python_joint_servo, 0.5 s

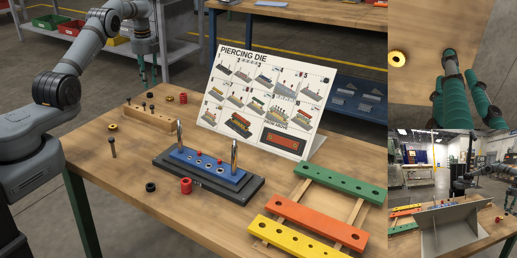R joints 4 -16 58 45 -27 92 112, 704 100 67, 1 0 -100, -80 60 0, 38. Torso joints 759. Base. Camera -305 -853 686, 69 50 -53, 57 -82 -3
arm.servo_j([0.065, -0.287, 1.013, 0.778, -0.476, 1.603, 1.963])
arm.gripper.move(0.038)
torso.move(0.759)
base.move(0.000, 0.000, 0.000)

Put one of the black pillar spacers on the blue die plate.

arm.servo_j([0.113, -0.343, 1.056, 0.876, -0.405, 1.421, 2.040])
